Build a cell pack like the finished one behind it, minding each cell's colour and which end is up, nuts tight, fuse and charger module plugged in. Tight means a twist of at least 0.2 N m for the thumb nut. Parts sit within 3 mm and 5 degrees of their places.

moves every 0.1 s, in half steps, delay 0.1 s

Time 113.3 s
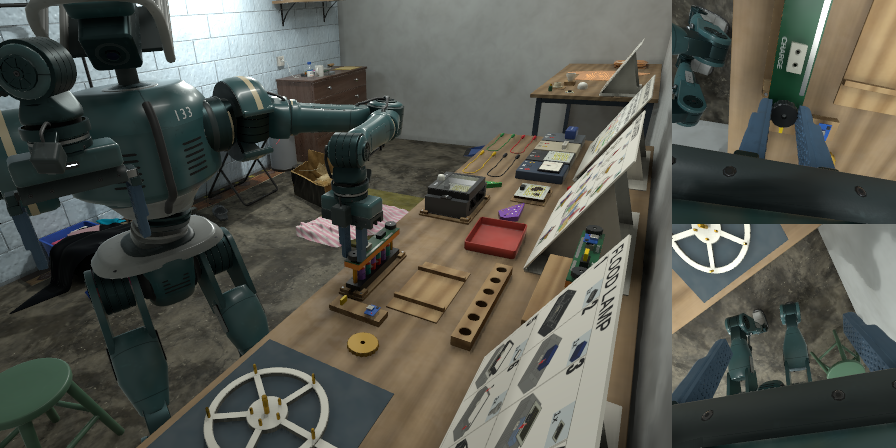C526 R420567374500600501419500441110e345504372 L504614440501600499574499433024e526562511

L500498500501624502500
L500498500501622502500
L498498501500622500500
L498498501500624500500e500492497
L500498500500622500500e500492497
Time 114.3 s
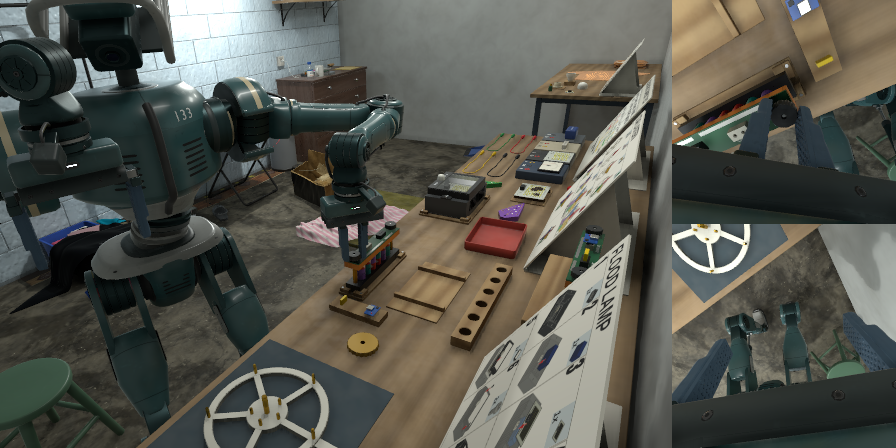C526 R420567374500600501419500441110e345504372 L503614440499600500401499484024e526561512

hold
L500498500500504500500
hold
L500498500500500500514
L500498500500500500510
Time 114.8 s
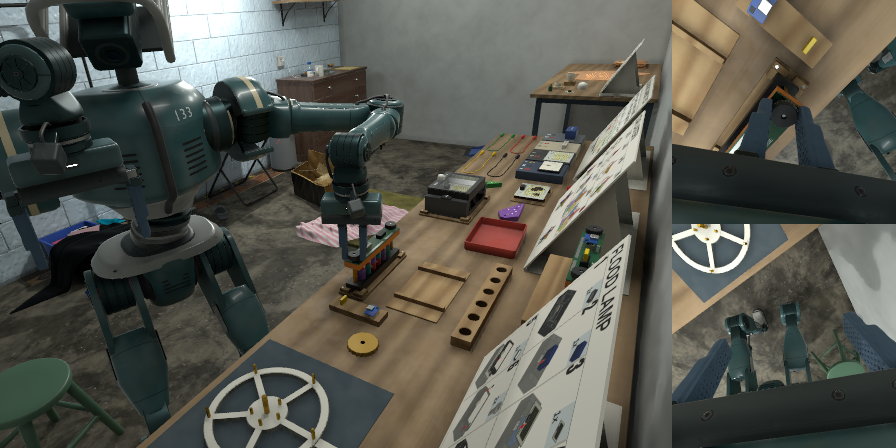C526 R420567374500600501419500441110e345504372 L503614440499600500401499517024e526561511

hold
hold
L500502500500492500500
L498502501500450500500
L498500501500404500500
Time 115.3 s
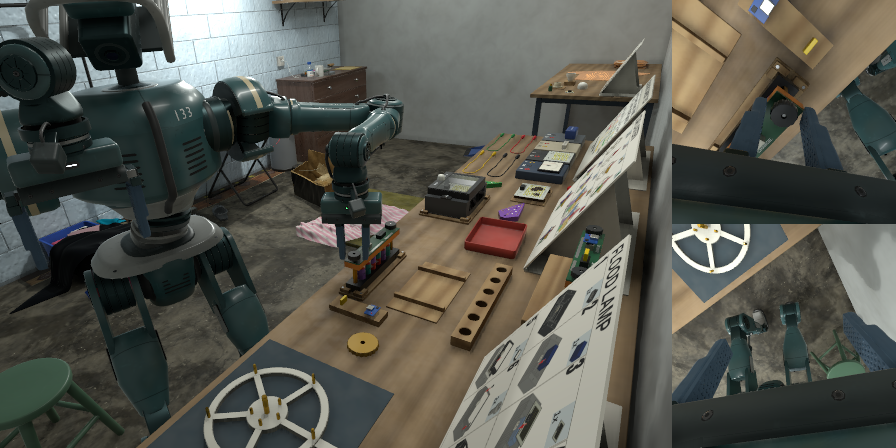C526 R420567374500600501419500441110e345504372 L503614440499600500401499511034e526561511

L500500500500382500500
L500500500500378500500
L500500500500378500500
L500500500500376500500e500496497
L500500500500378500500e500494497
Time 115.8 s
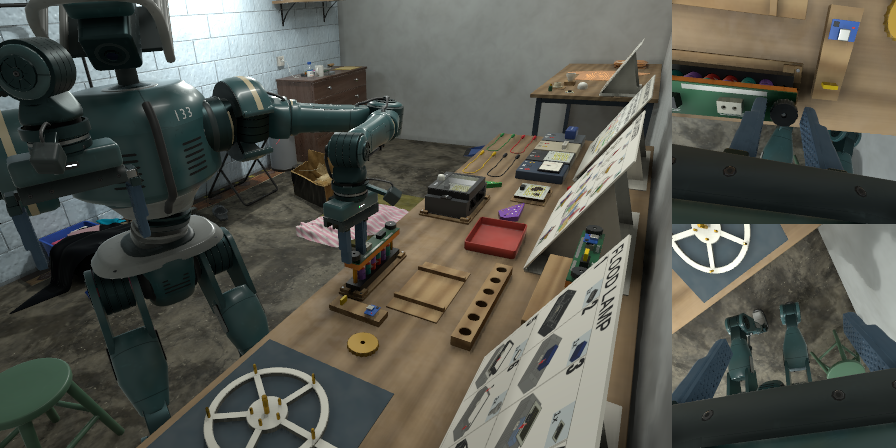C526 R420567374500600501419500441110e345504372 L503614440500600499443499418034e526562512

L500500500500378500500
L500500500500376500500
L500500500500376500500
L500500500500378500500
L500500500500378500500
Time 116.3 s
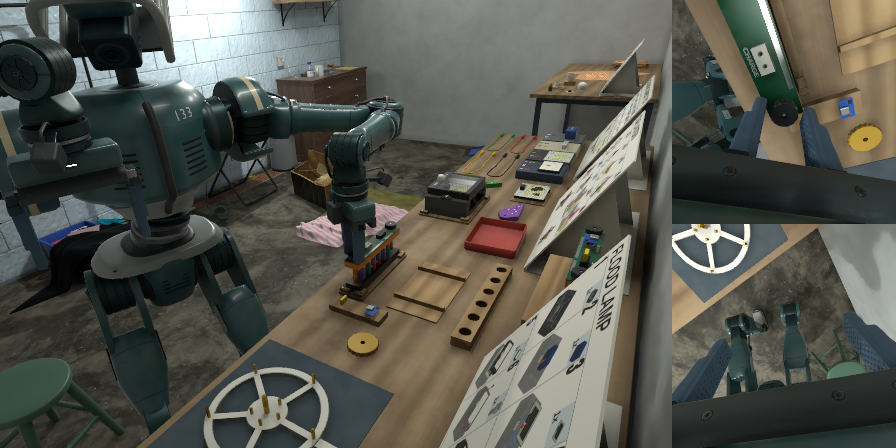C526 R420567374500600501419500441110e345504372 L503614440500600500550500413034e526562511

L500500500500378500500e500498500
L500500500500376500500e500496500
L500500500500376500500e500498500
L500500500500378500500
L500498500500378500500
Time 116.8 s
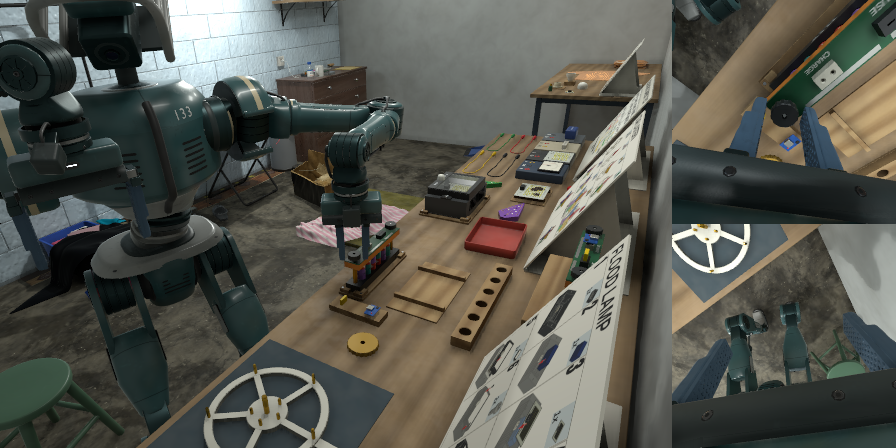C526 R420567374500600501419500441110e345504372 L503614440500600500600500508034e526562511

L500498500500376500500
L500500500500378500500
L500502500500378500500
L500500500500378500500
L500500500502378499500e502496496
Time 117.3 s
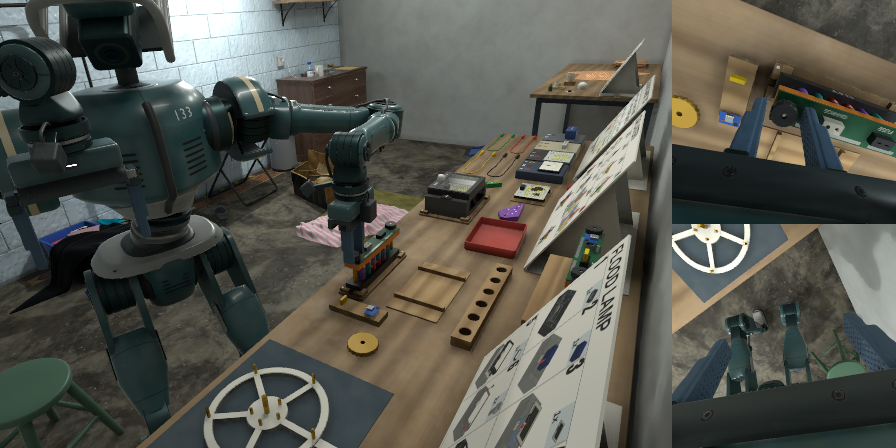C526 R420567374500600501419500441110e345504372 L503614440500600500536500593034e526564512

L500500500502378499500
L499500498500378500500
L498500501500376500500
L500500500500386500466
L502500499500428500500
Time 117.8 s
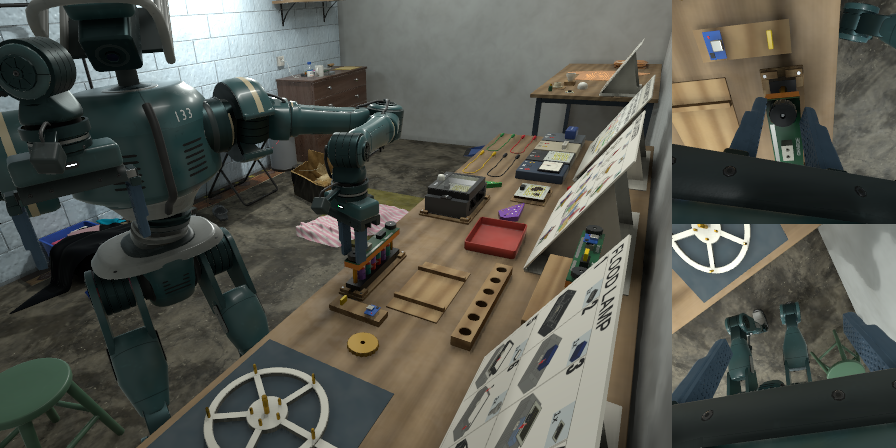C526 R420567374500600501419500441110e345504372 L503614440500600501432499573034e526564511

L500500500500472500500
hold
L500500500500508500500
L500500500500550500500
L500500500500596500500
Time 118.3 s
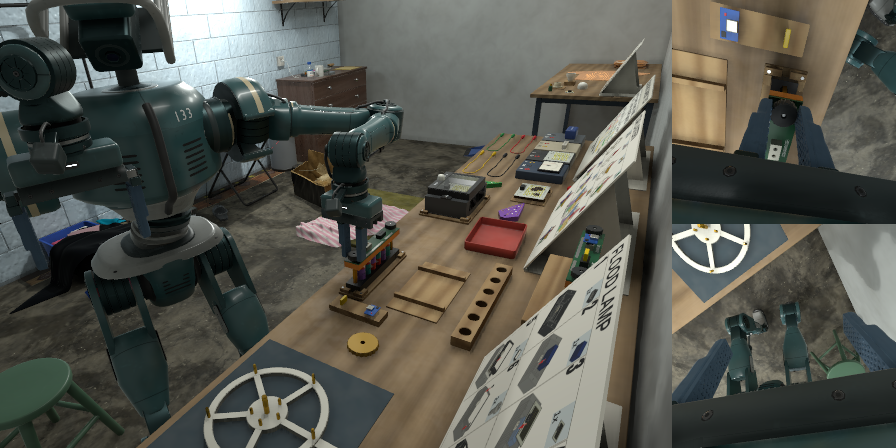C526 R420567374500600501419500441110e345504372 L503614440500600500421500562024e526564511

L500500500500618500500e500492500
L500500500500622500500
L500500500500622500500
L500500500500624500500
L500500500500622500500
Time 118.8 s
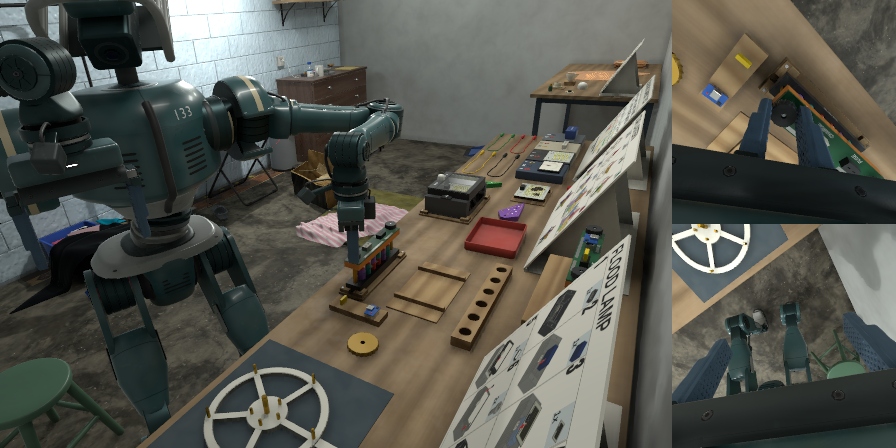C526 R420567374500600501419500441110e345503372 L503614440500600501517499599024e526563511

L500500500500622500500
L500500500500624500500
L500500500500624500500e502492499
L499500498500622500500
L499500498500622500500
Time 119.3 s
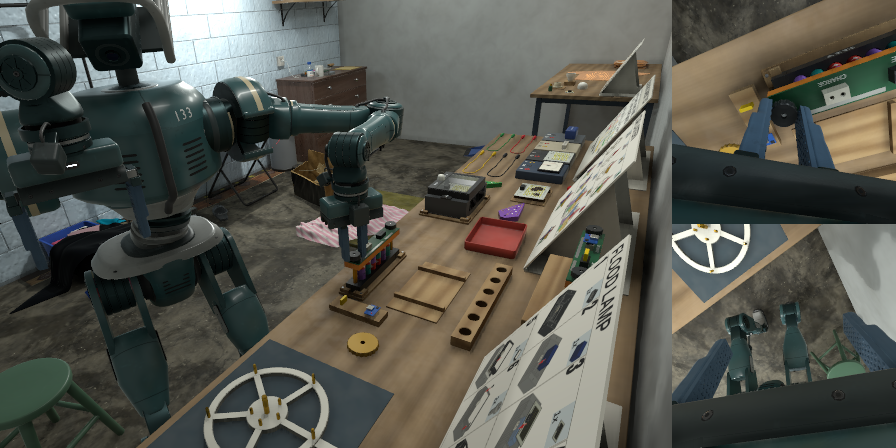C526 R420567374500600501419500441110e345504372 L503614440501600500596499527024e526563511

L499500498500624500500
L499500498500622500500
L499500498500622500500
L499500498500624500500e500494500
L499500498500624500500e500492500
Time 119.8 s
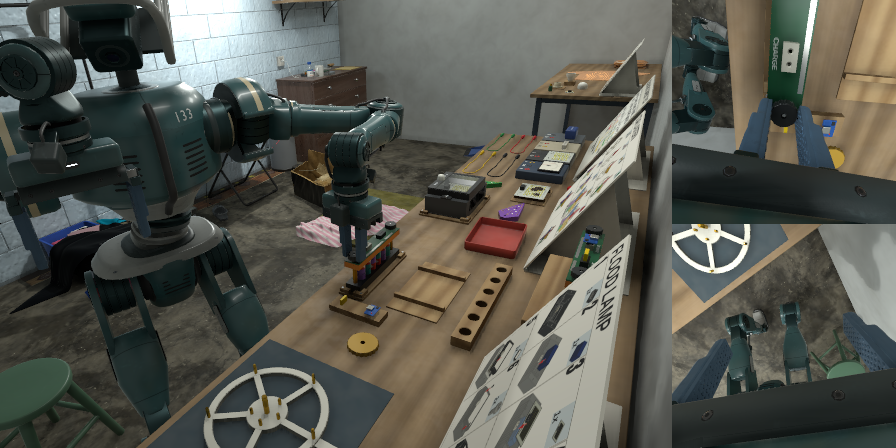C526 R420567374500600501419500441110e345504372 L504614440501600500566499425024e526563511

L499500498500624500500
L499500498500622500500
L499500498500622500500
L497500500500624500500
L498500501500624500500
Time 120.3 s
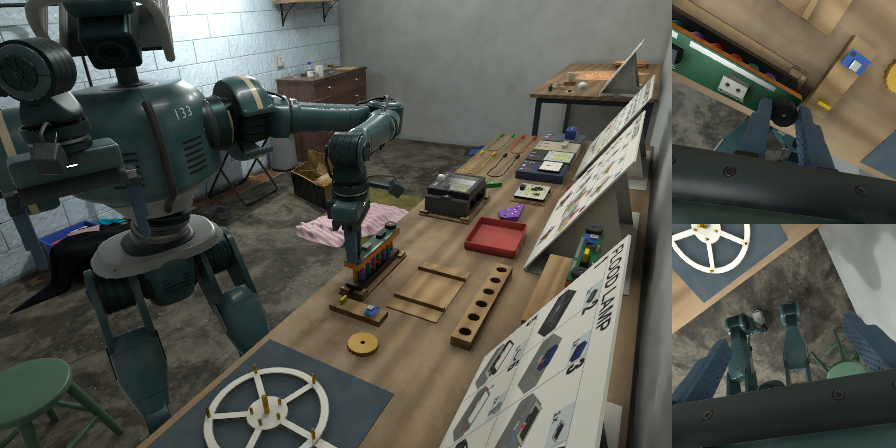C526 R420567374500600501419500441110e345503372 L503614439500600499461499408024e526562511

L498500501501622502500
L500500500501622502500e502494499
L500500500500622500500e502492499
L500500500500614500500
L498500501500574500500
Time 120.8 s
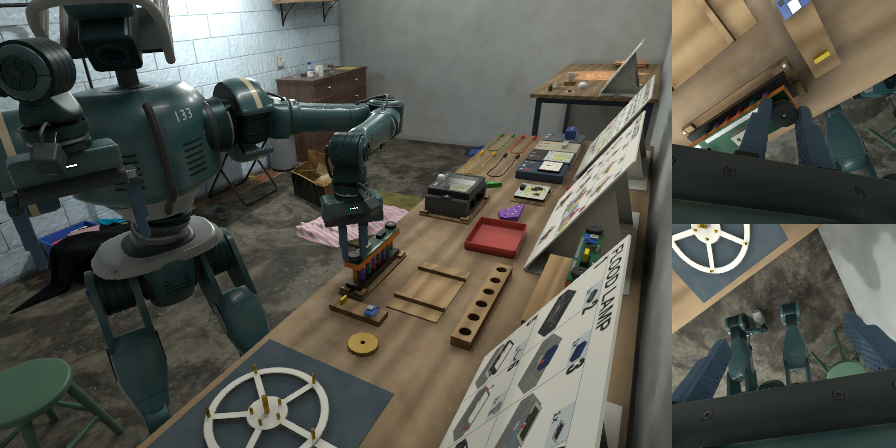C526 R420567374500600501419500441110e345504372 L503614440499600500400499495024e527561511

L500500500500528500500
hold
hold
L500500500500500500515
L500500500500500500510
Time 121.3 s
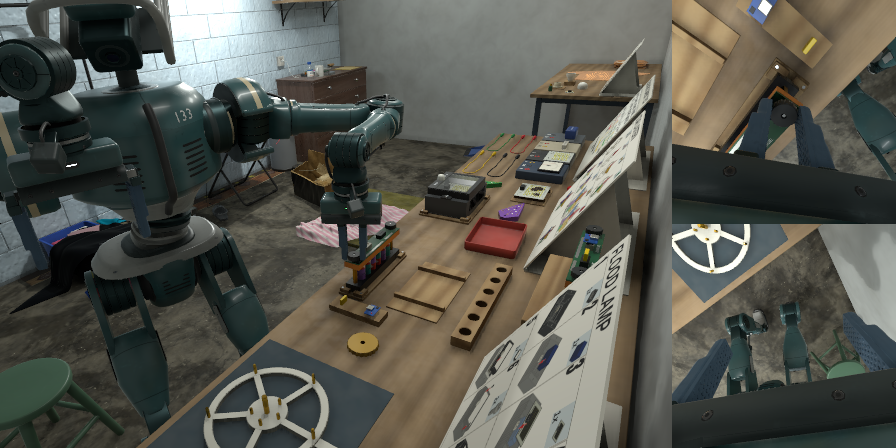C526 R420567374500600501419500441110e345504372 L503614440499600500401499517024e527561511

hold
hold
L500500500500492500500
L500500500500450500500
L500500500500406500500
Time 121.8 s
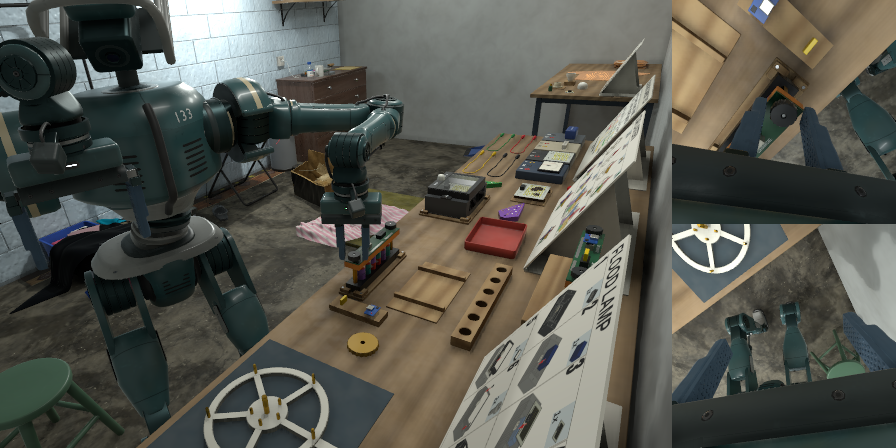C526 R420567374500600501419500441110e345504372 L503614440499600500401499511034e527561511

L500500500500384500500
L500500500500380500500
L500500500500378500500
L500500500500378500500e500496500
L500500500500378500500e500494500
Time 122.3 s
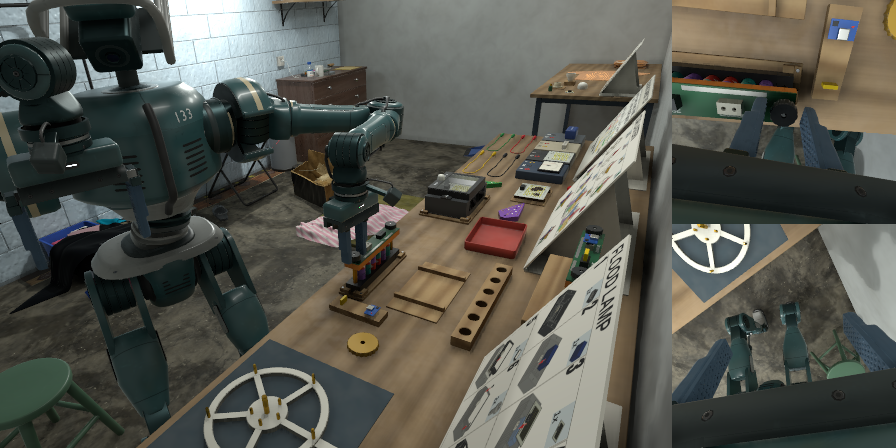C526 R420567374500600501419500441110e345504372 L503614439500600500442500418034e526562511

L500500500500380500500
L498502501500380500500
L500500500500380500500
L500498500500378500500
L500500500500378500500
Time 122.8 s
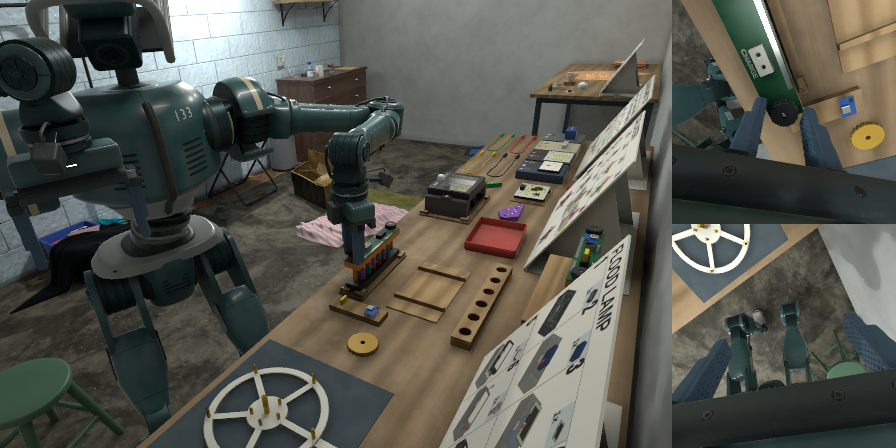C526 R420567374500600501419500441110e345504372 L503614440500600500547500412034e526562511

L500500500500380500500
L500500500500380500500e500496500
L500500500500378500500e500494500
L500500500500378500500
L500500500500378500500
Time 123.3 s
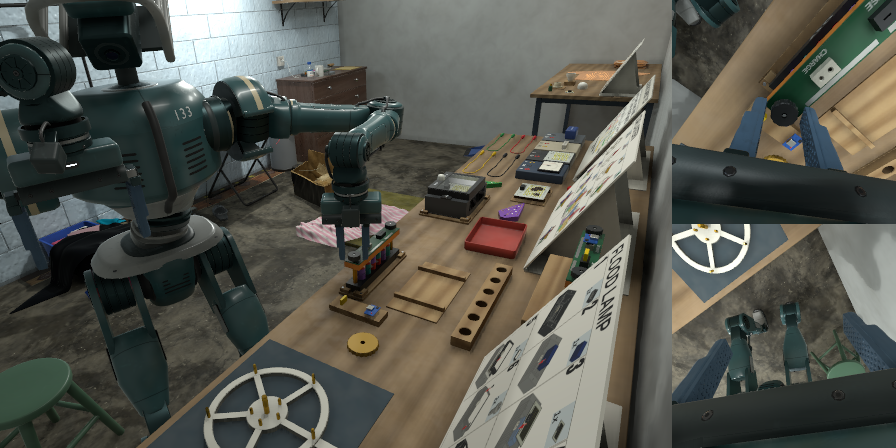C526 R420567374500600501419500441110e345504372 L503614440500600500600500503034e526562511

L500500500500380500500
L500500500500380500500
L500500500502380499500
L500500500502378499500
L500500500500378500500e500496500
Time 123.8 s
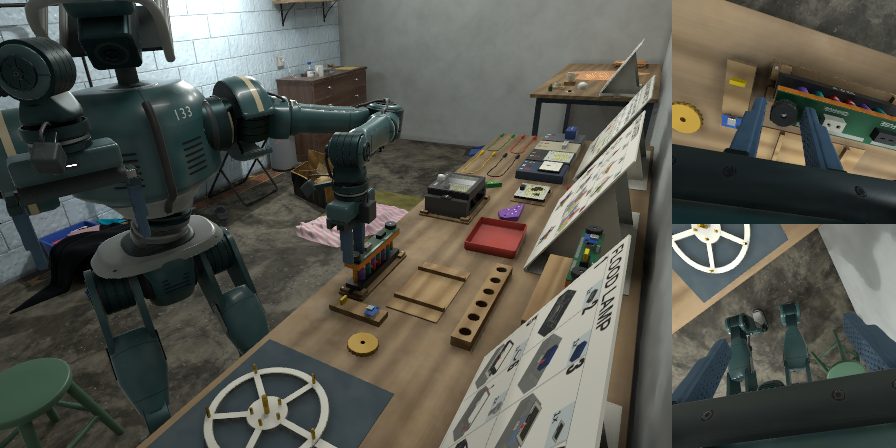C526 R420567374500600501419500441110e345503372 L503614440500600501542499591034e526564511

L500500500500380500500e501494502
L500500500500388500466
L500500500500428500500
L500500500500472500500
hold
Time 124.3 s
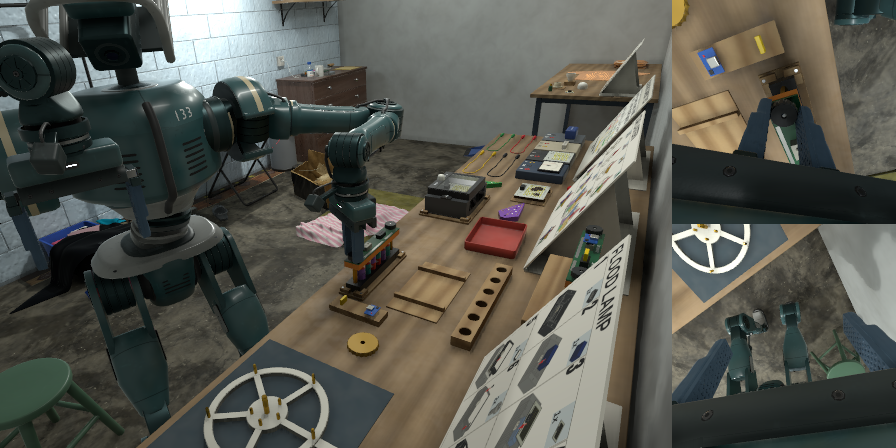C526 R420567374500600501419500441110e345504372 L503614440500600500457499590025e526563511

L500500500500508500500
L500500500500550500500
L500500500500594500500
L500500500500616500500
L500500500500620500500
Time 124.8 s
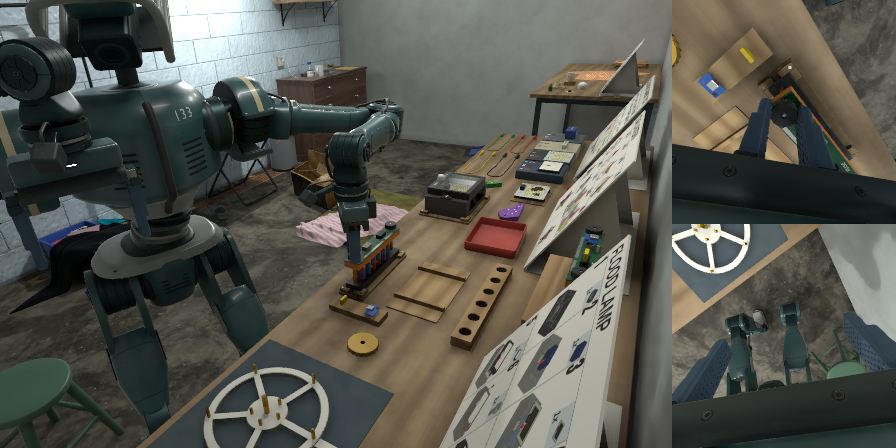C526 R420567374500600501419500441110e345504372 L503614440500600501501499600025e526564511

L500500500500622500500
L500500500500622500500e501492502
L500500500500622500500
L500500500500620500500
L500500500500620500500
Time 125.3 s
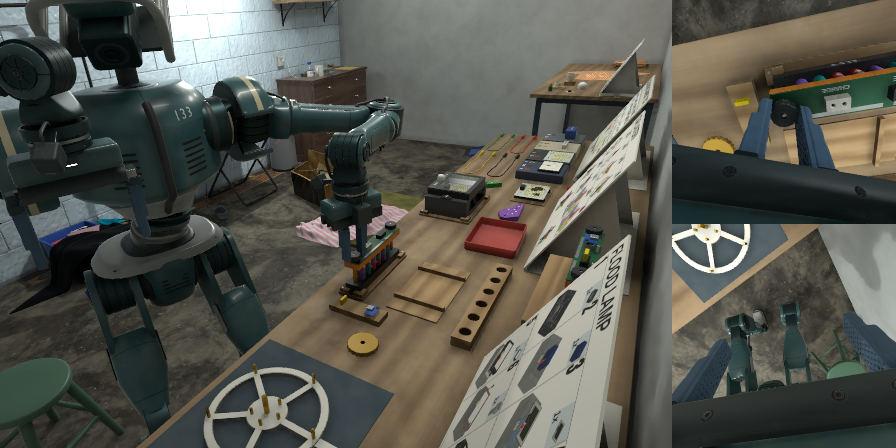C526 R420567374500600501419500441110e345504372 L503614440501600501590499543025e526563511

L500500500500622500500
L500500500500622500500
L500500500500620500500
L499500498500620500500e502492499
L499500498500622500500
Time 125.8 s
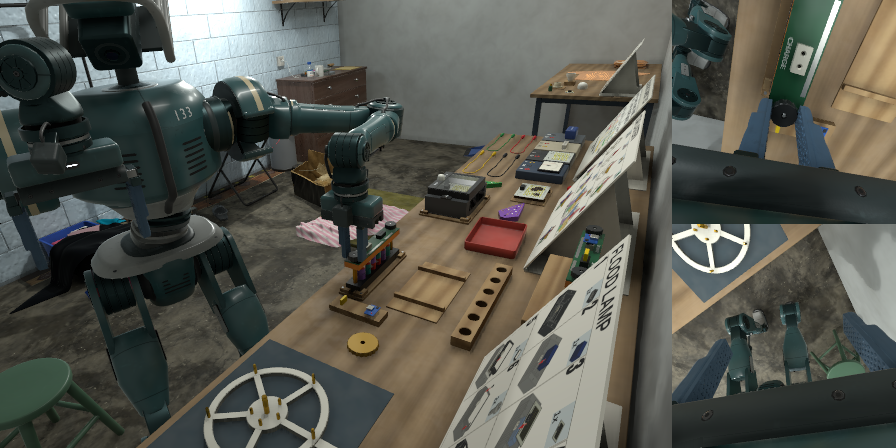C526 R420567374500600501419500441110e345504372 L504614440501600500579499439025e526563511

L499500498500622500500
L499500498501622502500
L497500500501620502500
L497500500500620500500
L497500500500622500500
